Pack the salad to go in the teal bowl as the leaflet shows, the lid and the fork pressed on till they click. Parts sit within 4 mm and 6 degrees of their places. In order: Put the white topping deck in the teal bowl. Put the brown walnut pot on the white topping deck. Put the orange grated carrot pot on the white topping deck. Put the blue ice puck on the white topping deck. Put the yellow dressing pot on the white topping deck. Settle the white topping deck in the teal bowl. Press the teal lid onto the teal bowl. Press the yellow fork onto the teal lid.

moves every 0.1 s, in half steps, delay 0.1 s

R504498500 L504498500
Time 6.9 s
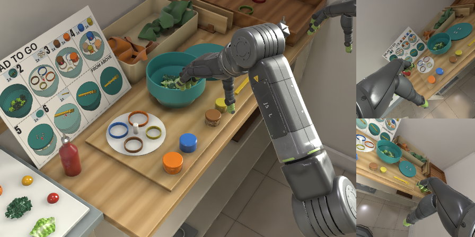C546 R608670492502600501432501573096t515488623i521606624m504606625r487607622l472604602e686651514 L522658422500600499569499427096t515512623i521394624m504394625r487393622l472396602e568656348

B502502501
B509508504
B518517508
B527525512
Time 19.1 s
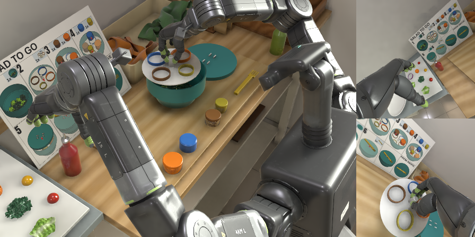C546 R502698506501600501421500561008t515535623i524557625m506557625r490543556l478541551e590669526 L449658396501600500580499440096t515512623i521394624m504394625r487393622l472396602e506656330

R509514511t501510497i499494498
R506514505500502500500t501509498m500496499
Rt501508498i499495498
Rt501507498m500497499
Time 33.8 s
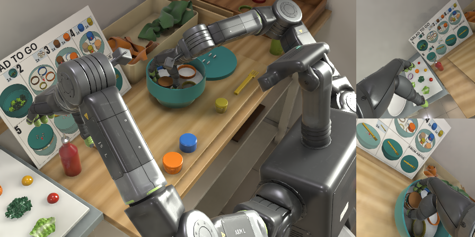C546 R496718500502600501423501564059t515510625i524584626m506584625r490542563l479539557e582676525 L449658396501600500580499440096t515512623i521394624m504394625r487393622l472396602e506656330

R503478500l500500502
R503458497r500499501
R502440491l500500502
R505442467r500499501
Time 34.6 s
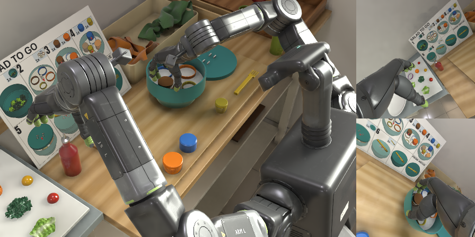C546 R497705484502600501423501564065t515507625i523587626m506587626r490540566l478539560e579668518 L449658395501600500580499440096t515512623i521394624m504394625r487393622l472396602e506656330

R515500387
R514500389
R513500386
R513504386
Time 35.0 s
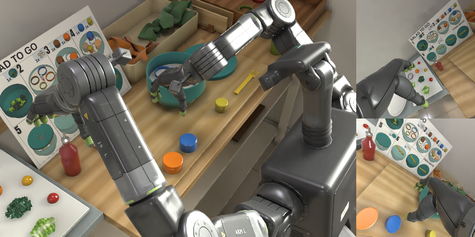C546 R500706460502600501423501563077t515501625i523592626m506592625r490540566l478539560e571662507 L449658396501600499580499440096t515512623i521394624m504394625r487393622l472396602e506655330

R512514390e469474421
R511532410499498501500e480474429
R509554436e480492450
R509562463
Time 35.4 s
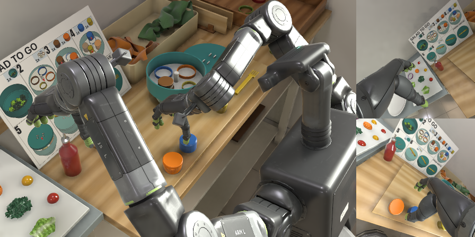C546 R502711439501600501422500563077t515501625i523592626m506592625r490540566l478539560e564657491 L449658395501600500580499440096t515512623i521394624m504394625r487393622l472396602e506656330

R506556481e474526490
R504540493e477528498
R503526497e483520501
R501510499
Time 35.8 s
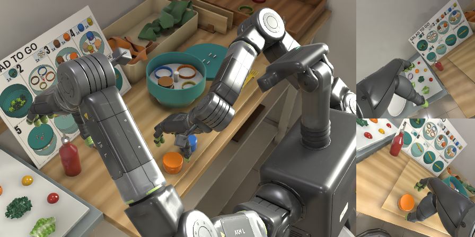C546 R502722435501600500422501563077t515501625i523592626m506592625r490540566l478539560e560661488 L449658396501600499580499440096t515512623i521394624m504394625r487393622l472396602e506656331

R504502498
hold
hold
hold
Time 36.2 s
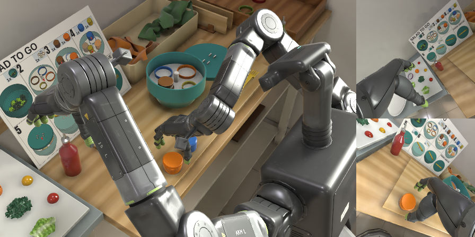C546 R503723435501600500422501563077t515501625i523592626m506592625r490540566l478539560e559662488 L449658395501600500580499440096t515512623i521394624m504394625r487393622l472396602e506655330

R503510500
R501526499
R501538499501500499500
R501540499
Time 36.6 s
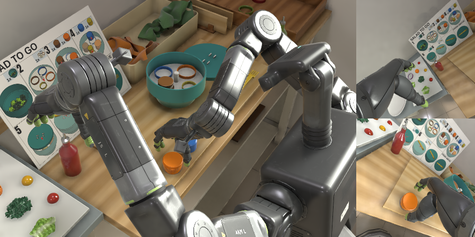C546 R502726435501600500422501563077t515501625i523592626m506592625r490540566l478539560e558663488 L449658396501600500580499440096t515512623i521394624m504394625r487393622l472396602e506655330

R503532500e486522501
R504518501e489522506
R504506501
hold
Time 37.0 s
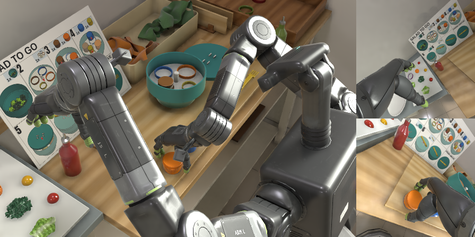C546 R502733435502600501422501563077t515501625i523592626m506592625r490540566l478539560e555667488 L449658396501600499580499440096t515512623i521394624m504394625r487393622l472396602e506656330

R503498500
Rt500502500i500498500m500497500
Rt500507500i500493500m500492500
Rt500511500i500489500m500488500
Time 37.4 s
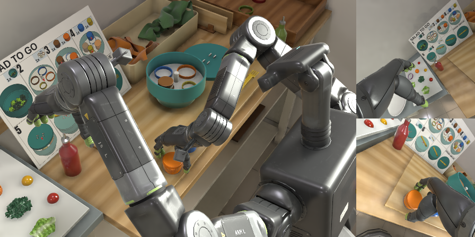C546 R502733435502600501422501563074t515502625i523591626m506591625r490540566l478539560e555668489 L449658395501600500580499440096t515512623i521394624m504394625r487393622l472396602e506656330

Rt500511500i500489500m500488500
Rt500510500i500490500m500495500
Rt500503500i500495500m500495500
Rt500498500i500499500m500499500
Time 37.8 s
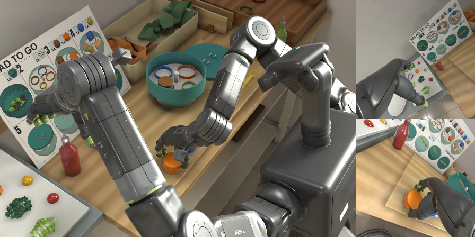C546 R502733435502600501422501563051t515513625i523579626m506579626r490540566l478539560e555668489 L449658396501600500580499440096t515512623i521394624m504394625r487393622l472396602e506656330

Rt500504499i500498499m500497499l500500499
Rt501512498i500495499m500495498r500500497l501500497
Rt501515498i500494499m500494498
Rt501513499r500500497l501501497
Rt500514498i499491499m500492499r500500497l501500497
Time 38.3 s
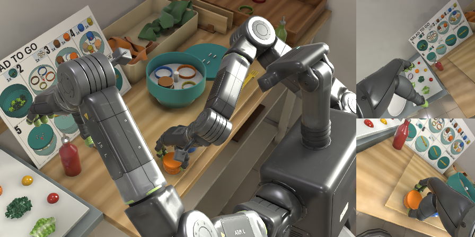C546 R502733435502600501422501563049t516514624i524578625m506578625r490540563l479539557e555668489 L449658396501600500580499440096t515512623i521394624m504394625r487393622l472396602e506656330

Rl501500498
Rr500500497l500500498
hold
Rt501515498r500501497l500500498
